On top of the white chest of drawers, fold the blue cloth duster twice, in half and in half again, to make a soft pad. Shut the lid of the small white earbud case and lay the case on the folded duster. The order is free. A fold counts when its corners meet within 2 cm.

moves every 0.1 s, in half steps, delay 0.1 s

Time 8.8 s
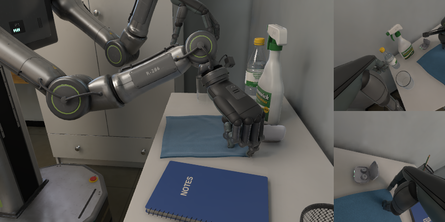C525 R546585385500600500566500425017t518530648i518580650m508552588r488548579l474547571e444556402 L526538476500600500401500515114t518513647i525376648m505376649r485375645l467377622e458551509

R496504504t500505500i500493500
R494504505t500505500i501492500
Rt500505500i501492500
R494504505t500505500i501492500
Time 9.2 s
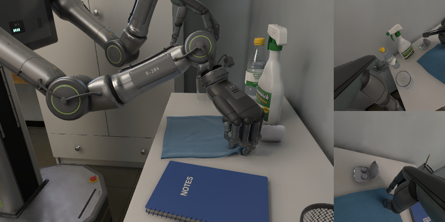C525 R545585385500600500566500425009t518535648i518572650m508552588r488548579l474547571e444556403 L525538476500600500401500515114t518513647i525376648m505376649r485375645l467377622e458551509

Rt500505500i501492499
R494504503t500506500i501492499
R496504504t500506499i501493498
Rt500507499
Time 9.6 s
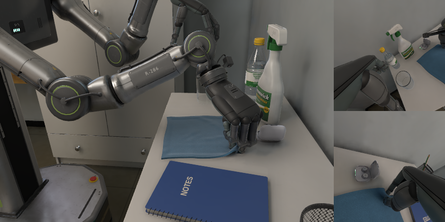C525 R545585386500600500566500425001t518539648i519564650m508552588r488548579l474547571e444556403 L525538476500600500401500515114t518513647i525376648m505376649r485375645l467377622e458551509

Rt500508498i501493498
Rt502523493i504479492m500500497r500500497l501500498
R496504502t504536485i507466483m500500496r500500496l501500497
Rt505541481i508461478
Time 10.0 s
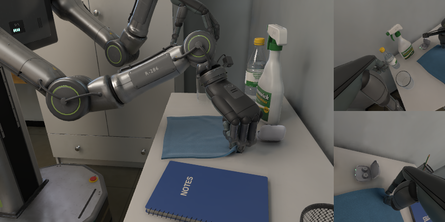C525 R545585386500600500566500425000t518541649i520561649m508552587r488548577l475547570e444556403 L525538476500600500401500515114t518513647i525376648m505376649r485375645l467377622e458551509

Rm500500496r500500496l501500497
Rm500500496l501501497
Rt505540481m500500496r500500497
R496494504496498496500m500500496r500501497l500500497
